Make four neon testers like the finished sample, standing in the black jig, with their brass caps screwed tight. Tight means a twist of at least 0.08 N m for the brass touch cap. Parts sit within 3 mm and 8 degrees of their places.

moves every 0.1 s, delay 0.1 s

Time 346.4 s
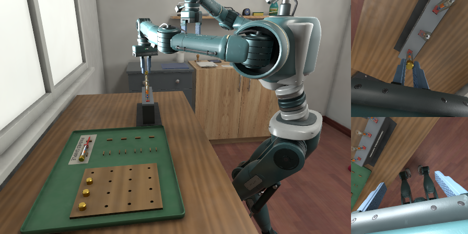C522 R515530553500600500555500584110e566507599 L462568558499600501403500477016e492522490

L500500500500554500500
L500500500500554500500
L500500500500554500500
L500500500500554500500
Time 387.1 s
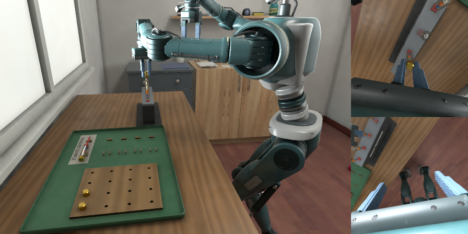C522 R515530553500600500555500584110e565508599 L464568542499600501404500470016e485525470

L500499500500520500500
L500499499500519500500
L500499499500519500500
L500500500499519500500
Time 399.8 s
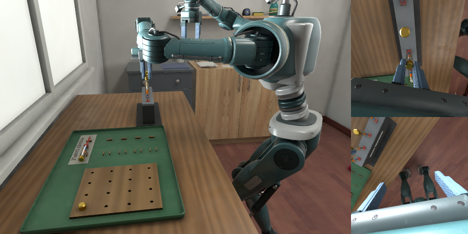C522 R515530553500600500555500584110e565508599 L466567525501600499598499479017e483524453

hold
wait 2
L500500500500522500500
L500500500500544500500
L500500499500551500500
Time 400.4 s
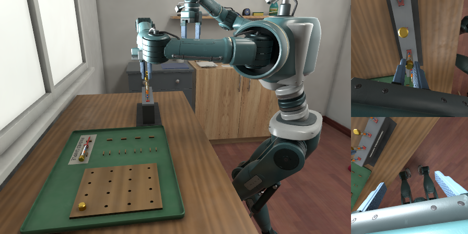C522 R515531553500600500555500584110e565508599 L466567525500600499590500457017e483524453

L500500500500553500500
L500501500500552500500
L501501500500553500500
L501501499500553500500
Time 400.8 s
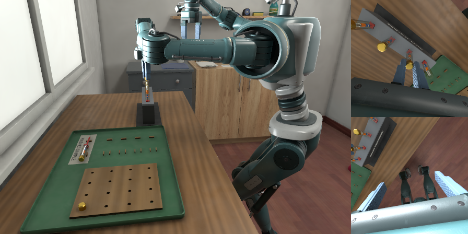C522 R515530553500600500555500584110e565508599 L466567525500600500533500405017e483525453

L500501499500552500500
L500501500500553500500
L500501500499553500500
L500501500500553500500
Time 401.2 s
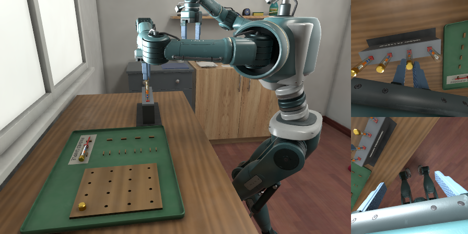C522 R515530553500600500555500584110e565508599 L466567525499600500455500411017e483525453

L500501500500553500500
L500501500500552500500
L500501501500553500500
L500501501500552500500
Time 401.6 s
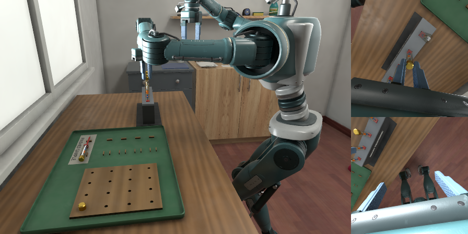C522 R515530553500600500555500584110e565508599 L466567525499600501404499470017e483525453

L500501501500553499500
L500501500500553499500
L501501500500553500500
L501501500500553500500
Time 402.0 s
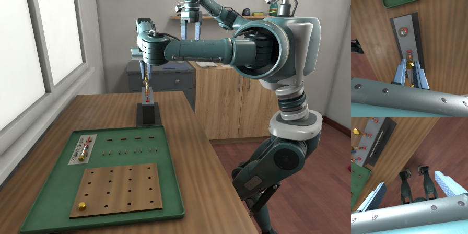C522 R515531553500600500555500584110e565508599 L466567525500600501412499548017e483526453

L500501500500553499500e500497500
L500501500500552499500
L501501500500553500500
L501501500500553500500
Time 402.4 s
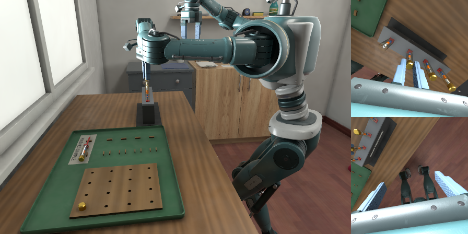C522 R515530553500600500555500584110e565508599 L467567525500600501474499597017e483525453

L500500500500552499500
L500500500500552499500
L501500500500553500500
L501500500500553500500
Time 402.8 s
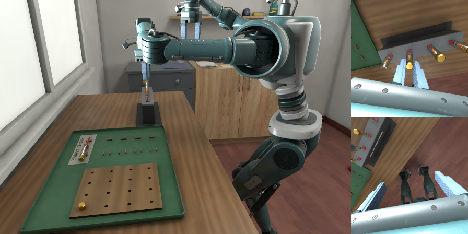C522 R515531553500600500555500584110e565508599 L466567525501600500551499586017e483525453

L500500500500549500500
L500500500500531499500
hold
L501500500500502500500
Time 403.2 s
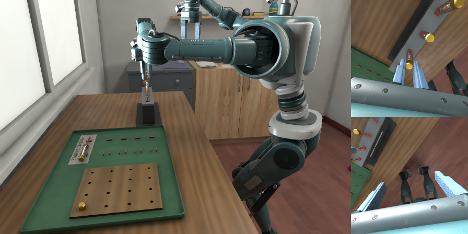C522 R515530553500600500555500584110e565508599 L466567525501600500589499545017e483525453

hold
hold
L500500500500499499515
L500500500500500499510
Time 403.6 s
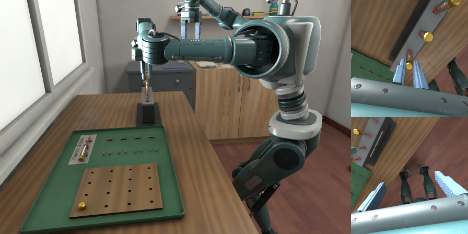C522 R515530553500600500555500584110e565508599 L466567525500600499590500544017e483525453

hold
hold
L500500500500496500500
L500500500500477500500
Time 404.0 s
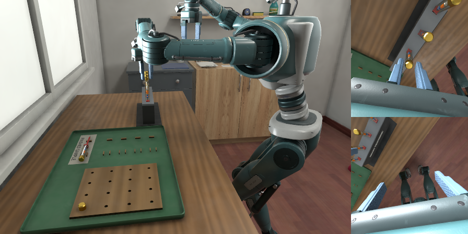C522 R515530553500600500555500584110e565508599 L466567525501600499589499545027e483525453

L500500500500457500500
L500499500500448500500
L500499499500446500500
L500500499500446500500
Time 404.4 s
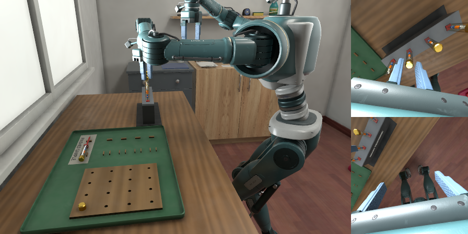C522 R515530553500600500555500584110e565508599 L467567525501600500545499589027e483525453

Re500500499 L500500500500447500500e500497499
L500500501500447500500
L499499500500447500500
L500499500500446500500
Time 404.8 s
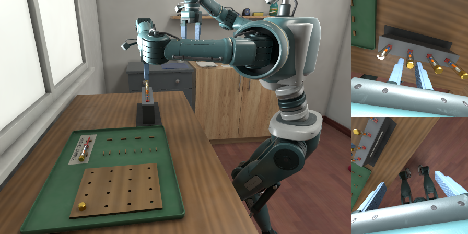C522 R515531553500600500555500584110e566508599 L467567525501600501467500594027e483525453

L500500500500446500500
L500501500500447500500
L500500500500447500500
L500500500500447500500
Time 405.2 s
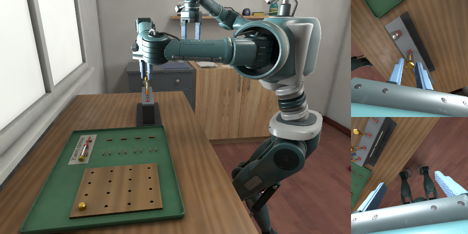C522 R515530553500600500555500584110e566508599 L466567525500600501408500540027e483525453

L500500500500447500500
L500500500500447500500
L501500500500446500500
L501500500500446500500e500497500
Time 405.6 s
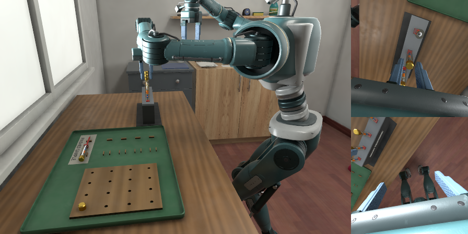C522 R515530553500600500555500584110e566508599 L466567525500600501408500461027e483525453

L500500500500447500500
L499500500500447500500
L499500500500446500500
L500500501499447500500
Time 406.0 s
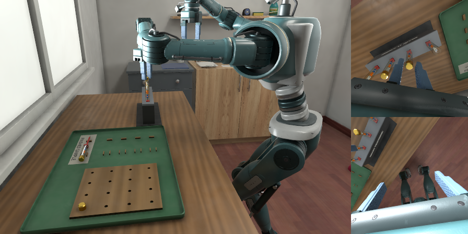C522 R515530553500600500555500584110e566508599 L466567525499600500465500406027e483525453

L500500501499447500500
L500500500500447500500
L500500499500447500500
L500500499500447500500
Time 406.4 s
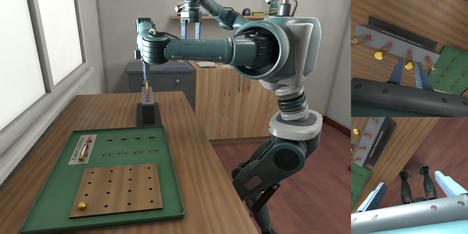C522 R515530553500600500555500584110e566508599 L466567525500600499544499410027e483525453

L500500500500446500500
L500500500500446500500e500497500
L500500500500451500500
L500500500500469500500
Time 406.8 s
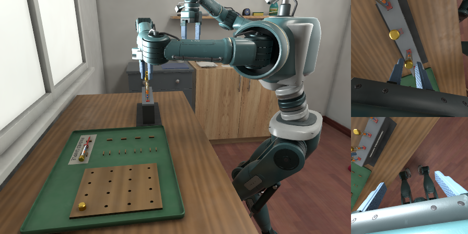C522 R515531553500600500555500584110e566508599 L466567525500600499595499469027e483524453

hold
hold
L500500500500500500484
hold
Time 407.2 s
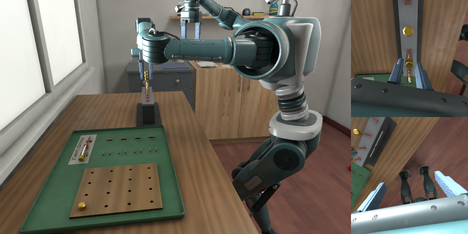C522 R515530553500600500555500584110e566508599 L466567525501600499599499487026e483524453

hold
hold
L500500500500504500500
L500500500500523500492
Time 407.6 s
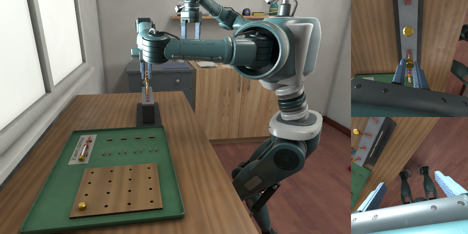C522 R515530553500600500555500584110e566508599 L466567525501600499599499487017e483524453

L500500500500543500500
L500500500500552500500
L500500500500553500500
L501500500500554500500
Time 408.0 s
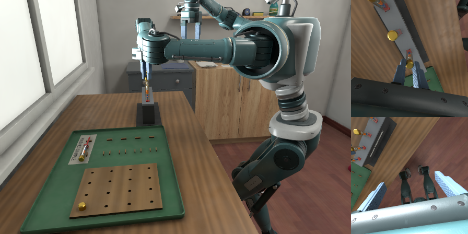C522 R515530553500600500555500584110e566508599 L466567525500600499572499431017e483525453

L501500501500553500500
L500500500500553500500
L500500500500554499500
L500500500500554499500
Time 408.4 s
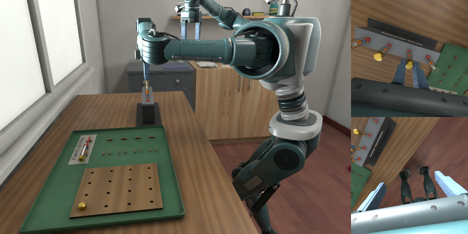C522 R515531553500600500555500584110e566508599 L466567525499600499499499400017e483525453

L500500500500554500500
L500500500500554500500
L500500500500553500500
L500500500500553500500
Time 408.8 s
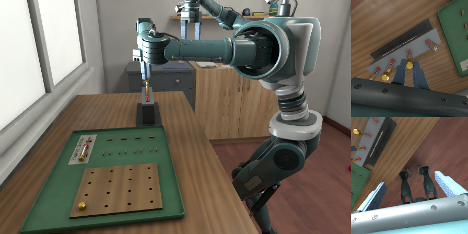C522 R515530553500600500555500584110e566508599 L466567525499600500427499432017e483525453

L500500500500553499500e500498499
L501500500500554499500
L501500500500553500500
L501501500500554500500
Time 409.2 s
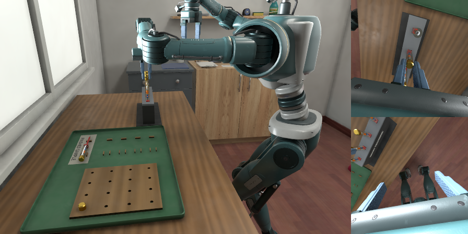C522 R515530553500600500555500584110e566507599 L466567525499600501400499506017e483525453

L500500500500554499500
L500500500500553499500
L500500500500554499500
L501500500500553500500
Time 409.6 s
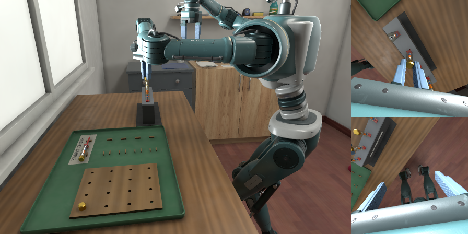C522 R515531553500600500555500584110e566507599 L466567525500600501436499577017e483525453

L501500500500554500500
L500500500499554500500
L500500500499553500500
L500500500500553500500
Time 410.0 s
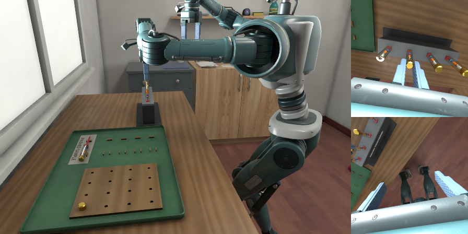C522 R515530553500600500555500584110e566507599 L466567525501600501513499599017e483525453

L500501500500554500500
L500501500500554500500
L500500500499550500500
L500500500499531500500
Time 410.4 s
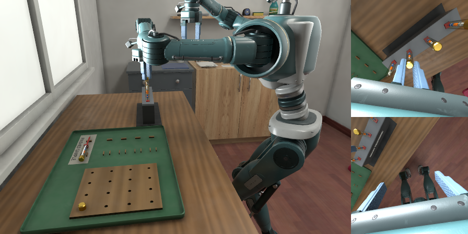C522 R515530553500600500555500584110e566507599 L466567525501600500580499560017e483525453

L500500500500511500500
hold
hold
L500500500500500500515
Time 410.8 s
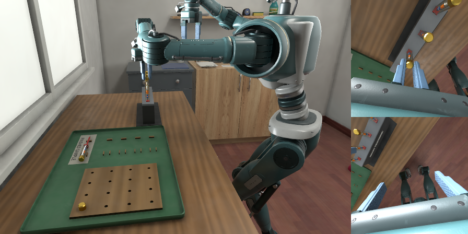C522 R515530553500600500555500584110e566507599 L466567525501600500590500544017e483525453

L500500500500500500510
hold
hold
L500500500500496500500
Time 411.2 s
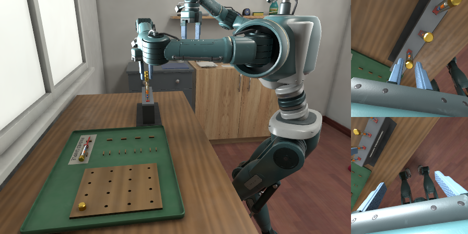C522 R515530553500600500555500584110e566507599 L466567525501600500590500544027e483525453

L500500500500477500500
L500500500500457500500
L500500500500448500500
L500500500500447500500
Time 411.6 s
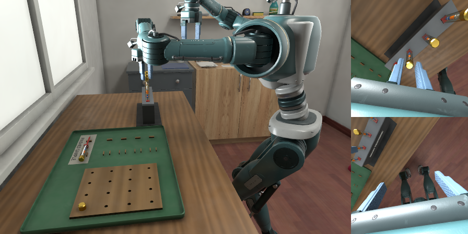C522 R515530553500600500555500584110e566507599 L466567525501600500563500578027e483526453

L500500500500446500500
L500500500500447500500
L500500500500447500500
L500500500501446500500
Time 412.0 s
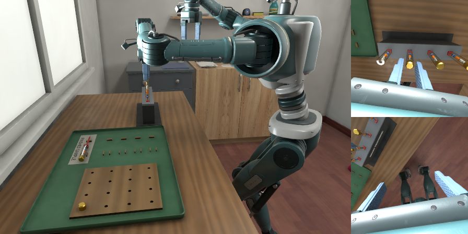C522 R515530553500600500555500584110e566507599 L466567525500600500487500599027e483526453

L500500500501446500500
L500500500500447500500
L501500500500446500500
L500500500500446500500
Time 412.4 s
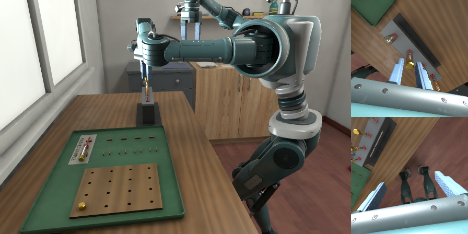C522 R515530553500600500555500584110e566507599 L466567525500600501419499558027e483527453

L500500499500447500500
L500500500500447500500e499497499
L500500500500447500500
L499500500500446500500
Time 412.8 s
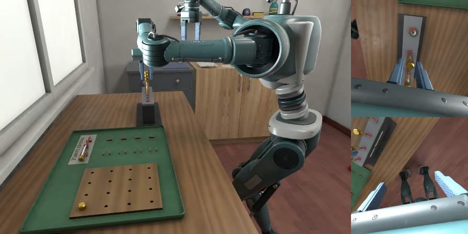C522 R515530553500600500555500584110e566507599 L466567525499600501402499481027e483526453

L499500500500446500500
L500500501500447500500
L500500500500447500500
L500500500500447500500
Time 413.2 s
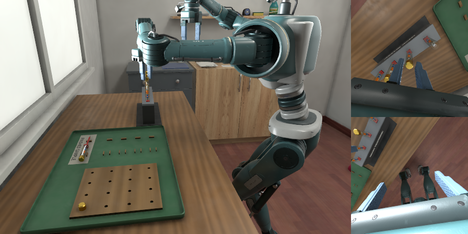C522 R515530553500600500555500584110e566507599 L466567525499600500447499415027e483527453

L500500500500447500500
L500500500500446500500
L500500500500446500500
L500500500500446500500
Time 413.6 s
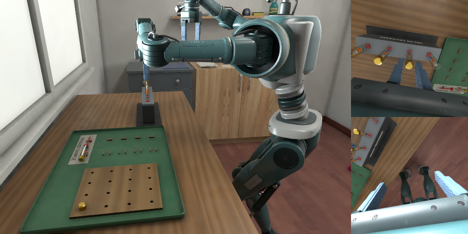C522 R515530553500600500555500584110e566507599 L466567525499600499525500403027e483527454

L501500499500447500500
L501500499500446500500
L500500500500447500500
L500501501500450500500
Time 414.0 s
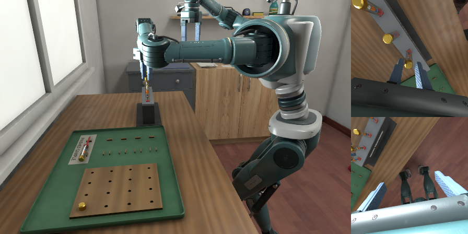C522 R515530553500600500555500584110e566507599 L466567524500600499587500451027e483528453

L500501500500468500500
L500500500
hold
L500500500500500499484
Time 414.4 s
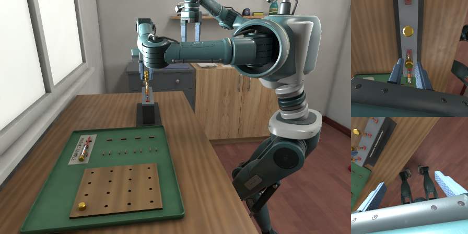C522 R515530553500600500555500584110e566507599 L466567525500600499599500488027e483528454

L500500500
hold
hold
L500500500500504500500
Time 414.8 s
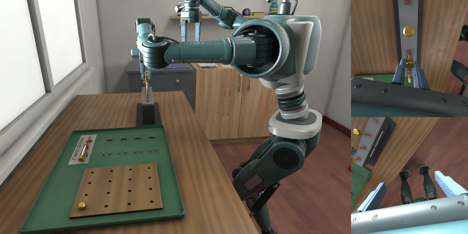C522 R515530553500600500555500584110e566507599 L466567525501600499599499488017e483528454

L500500500500523500493e500496498
L500500500500543500500
L500500500500552500500
L500500500500554500500
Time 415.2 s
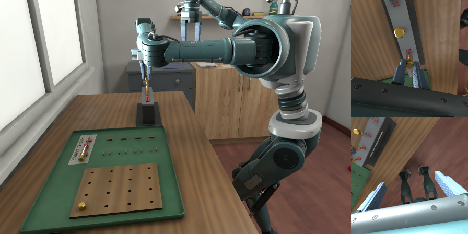C522 R515531553500600500555500584110e566507599 L466567525500600499585499447017e483527454

L500500500500553500500
L500500500500554500500
L501500500500554500500
L501500500500553500500
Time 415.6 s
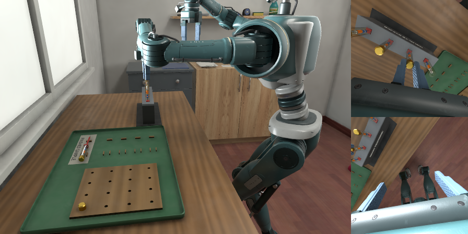C522 R515530553500600500555500584110e566507599 L466567525499600499519499402017e483527454

L500500500500553500500
L500500500500554499500
L500500500500553499500
L500500500500554500500
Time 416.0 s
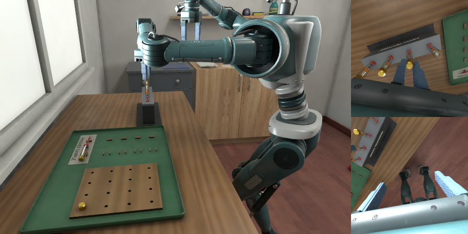C522 R515530553500600500555500584110e566507599 L466567525499600500442499419017e483527453

L500500500500553500500
L500500500500553500500
L501500500500553499500
L501500500500554499500
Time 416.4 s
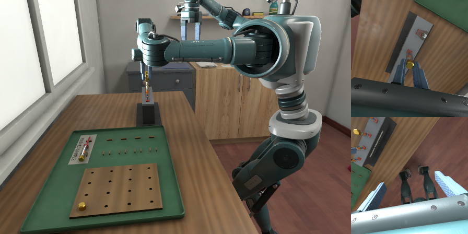C522 R515530553500600500555500584110e566507599 L466568525499600500401499486017e483527453

L501500500500554499500
L500501500500553500500
L500501500500553500500
L500501500500553499500
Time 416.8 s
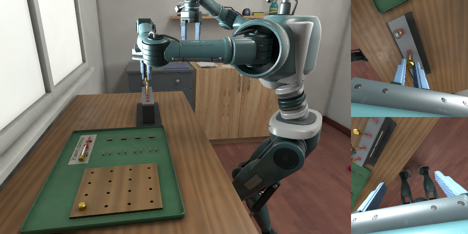C522 R515530553500600500555500584110e566507599 L466568525499600501422499563017e483527453

L500501500500554499500
L500501500500554500500
L500501500500554500500
L500501500500554500500
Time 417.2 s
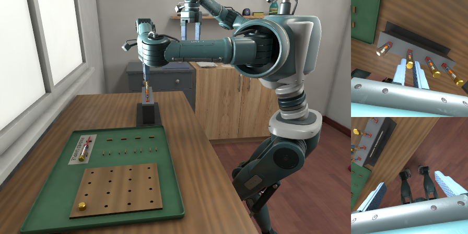C522 R515530553500600500555500584110e566507599 L466568525500600501492499600017e483527453

L500501500500553500500
L501501500500553500500
L501501500500554500500
L500501500499550499500
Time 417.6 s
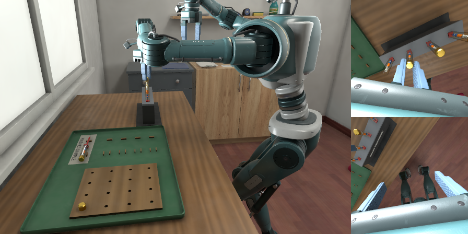C522 R515530553500600500555500584110e566507599 L466568525500600500567500574017e483527453

L500500501499531499500
L500500501500511500500
hold
hold
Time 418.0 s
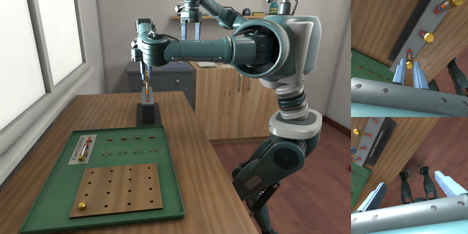C522 R515531553500600500555500584110e566507599 L466568525501600499590500544017e483526454

L500500500501500500514
L500500500500500500510
hold
hold
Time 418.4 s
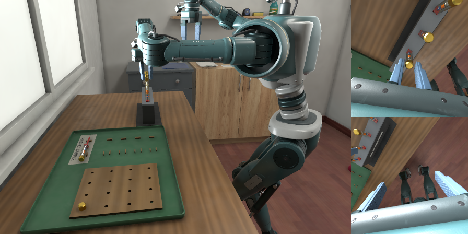C522 R515530553500600500555500584110e566507599 L466568525501600499590500544027e483526454

L500500500501488500500e499498498
L500500500501467500500
L500500500500453500500
L500500500500448500500
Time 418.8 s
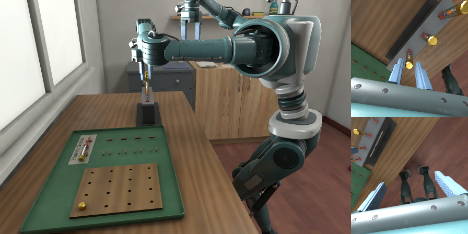C522 R515530553500600500555500584110e566507599 L466568525501600500571500571027e483526453

L500500500500447500500
L500500500500447500500
L500500500500448500500
L499500500500447500500
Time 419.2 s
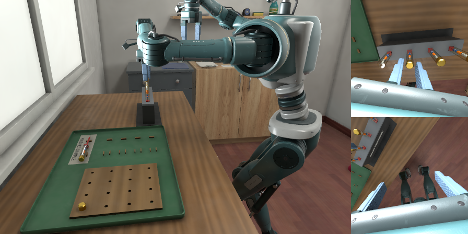C522 R515530553500600500555500584110e566507599 L467568525500600500498500600027e483527453

L499500500500448500500
L500500500501448500500e499498498
L501500500501448500500
L500500499500448500500
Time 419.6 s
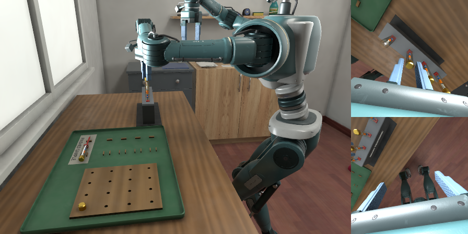C522 R515531553500600500555500584110e566507599 L466568525500600501428499569027e483526453

L500500500500447500500
L500500500500448500500
L501500500500448500500
L500500500500447500500
